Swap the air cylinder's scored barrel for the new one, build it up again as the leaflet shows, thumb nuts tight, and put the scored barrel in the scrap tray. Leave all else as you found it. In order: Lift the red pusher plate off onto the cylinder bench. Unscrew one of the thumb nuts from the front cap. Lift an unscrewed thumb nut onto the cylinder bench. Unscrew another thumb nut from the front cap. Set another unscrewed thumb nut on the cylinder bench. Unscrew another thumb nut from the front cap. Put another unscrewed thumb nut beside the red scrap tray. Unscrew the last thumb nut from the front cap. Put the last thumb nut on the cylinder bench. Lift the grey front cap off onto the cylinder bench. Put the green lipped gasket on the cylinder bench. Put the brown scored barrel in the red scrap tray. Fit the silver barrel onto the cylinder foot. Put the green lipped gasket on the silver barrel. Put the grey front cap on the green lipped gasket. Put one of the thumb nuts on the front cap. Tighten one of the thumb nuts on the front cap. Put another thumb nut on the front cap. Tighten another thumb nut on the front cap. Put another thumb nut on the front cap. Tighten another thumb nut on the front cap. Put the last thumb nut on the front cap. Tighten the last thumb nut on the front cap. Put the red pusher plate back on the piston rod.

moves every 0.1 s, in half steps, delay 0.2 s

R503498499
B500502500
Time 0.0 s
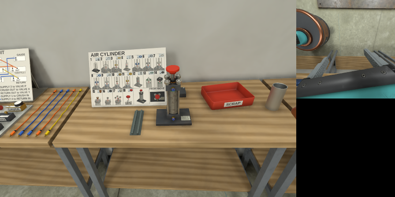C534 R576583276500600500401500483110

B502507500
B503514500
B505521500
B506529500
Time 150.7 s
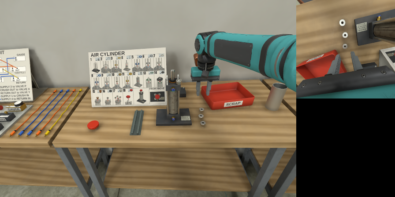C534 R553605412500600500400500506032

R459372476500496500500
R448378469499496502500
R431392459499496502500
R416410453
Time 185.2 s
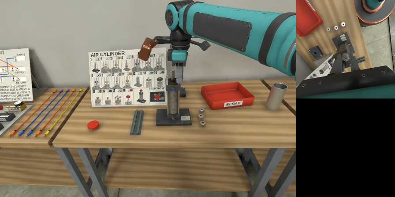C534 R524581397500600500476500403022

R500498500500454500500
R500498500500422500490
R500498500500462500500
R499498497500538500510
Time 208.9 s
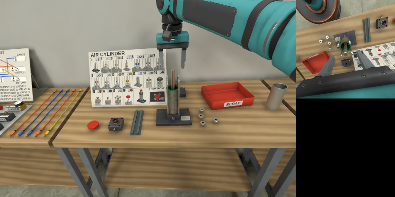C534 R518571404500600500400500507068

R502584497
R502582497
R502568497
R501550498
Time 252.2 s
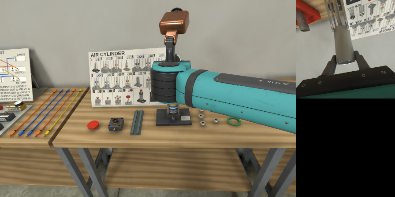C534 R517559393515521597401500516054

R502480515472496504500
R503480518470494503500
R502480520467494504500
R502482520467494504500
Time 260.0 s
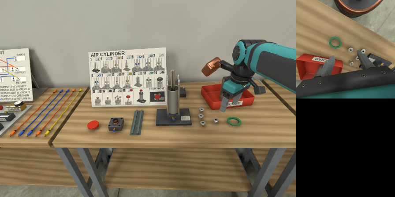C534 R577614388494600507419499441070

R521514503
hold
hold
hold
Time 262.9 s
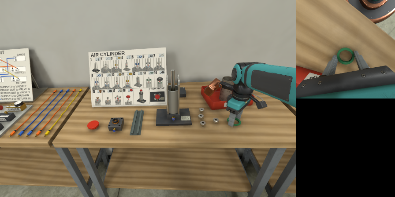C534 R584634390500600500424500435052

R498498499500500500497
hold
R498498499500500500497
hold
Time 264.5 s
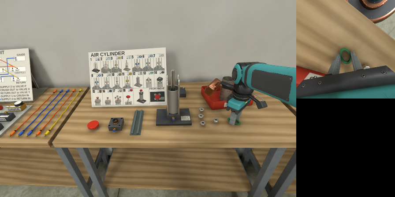C534 R584634390499600500424499435032

hold
R499498497
hold
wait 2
R501480498
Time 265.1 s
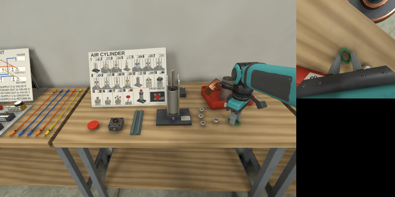C534 R584634390500600500424500435030

R501460498
R498436499500504500500
R497418498500510500500
R493396500500518500500
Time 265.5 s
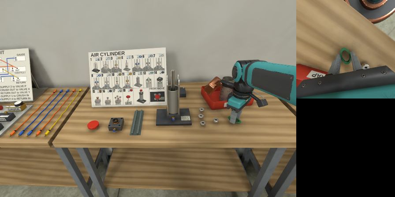C534 R584630390500600500424500435030

R488378500500524500500
R477366503500530500500
R467360504500532500500
R454362507499532502500
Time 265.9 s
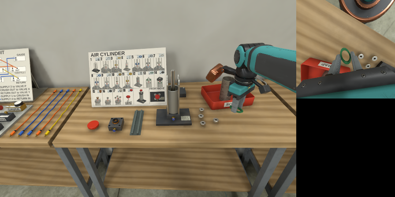C534 R582612390500600500417500444030

R443366510499532502500
R426376514499532502500
R414384516500532500500
R398398519500532500500
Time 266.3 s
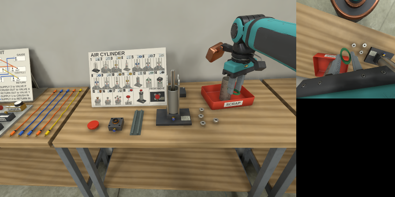C534 R574590392500600500408500460030

R387410521500530500500
R377424523500530500500
R369438525499532502500
R364454526499532502500
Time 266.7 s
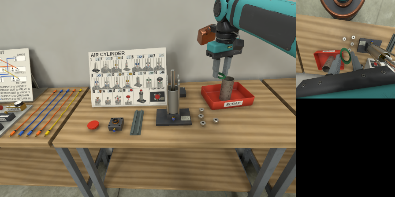C534 R557575396501600500403501477030

R359466526499532502500
R359480526499530502500
R365490524499530502500
R385498522501524503500
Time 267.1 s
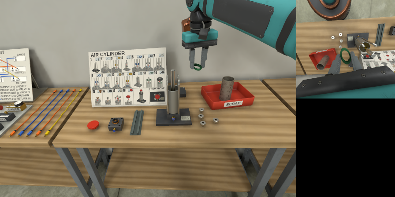C534 R535569400501600500400501494030

R411502517502520501500
R446502510
hold
R491498499499502502500
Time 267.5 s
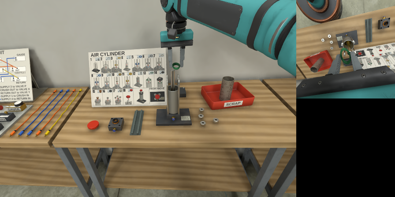C534 R519569403501600501400501507030

hold
hold
hold
hold
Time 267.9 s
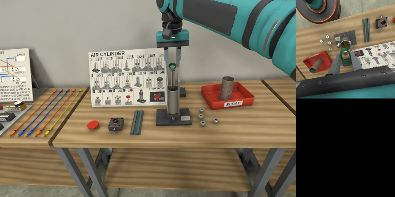C534 R518569404500600500400500507030

R501508498
R499516497
R499518497
R499514497
R501510498
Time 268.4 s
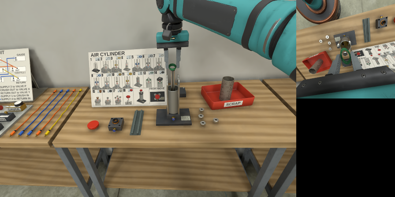C534 R518570404500600500400500507030

R501510498
R501510498
R502510497
R502508497
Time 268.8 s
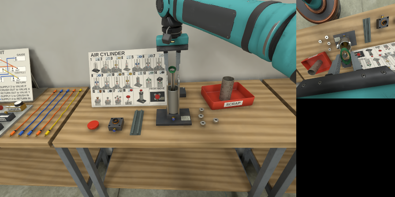C534 R518573404500600500400500507030

R502508497500500500497
R501510498500500500497
R501514498500500500497
R501518498500500500497
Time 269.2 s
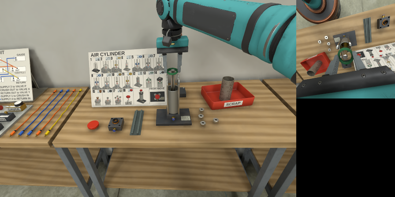C534 R518574403500600500400500507045

R501522498500500500497
R501516498
R501508498502500501497
hold
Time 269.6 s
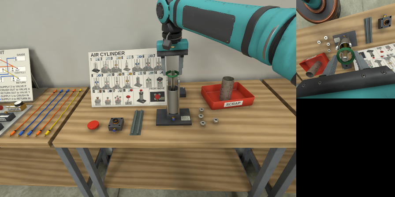C534 R518578404500600500400500507054

hold
hold
R504502498
R504504498
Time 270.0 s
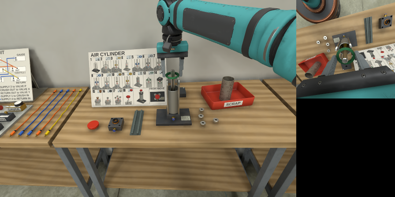C534 R518579404500600500400500507056

R505508496
R502510497
R502514497
R501516498
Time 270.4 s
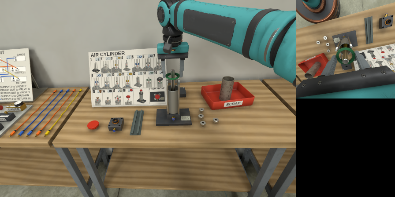C534 R518580403500600500400500507056

R501524498
R501534498
R501542498
R501546498
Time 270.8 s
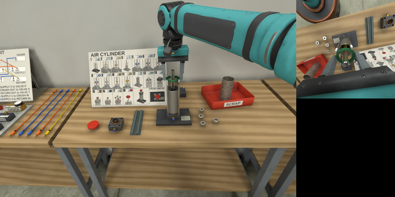C534 R518584403500600500400500507056

R501540498
R501532498
R501524498
R502520497
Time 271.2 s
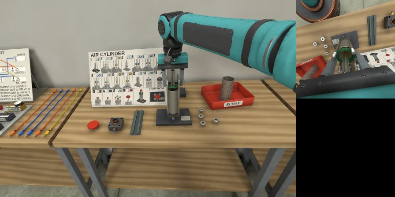C534 R518591403500600500400500507056

hold
hold
R501504498
hold
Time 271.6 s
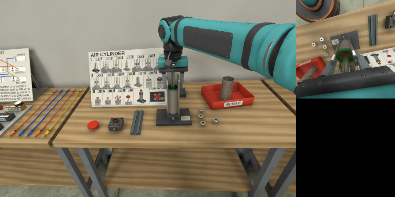C534 R518593403499600501400499507056

hold
R501504498501500498500
R501502498504500498500
R502502501505500499500
R502500501507500500500
R502500501507500500500
R501498498509500501500
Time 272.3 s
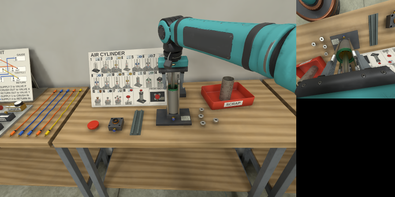C534 R518593403500600503400500507056

R501496498507500500500
R501496498507500500500
R501496498507500500500
R501500498
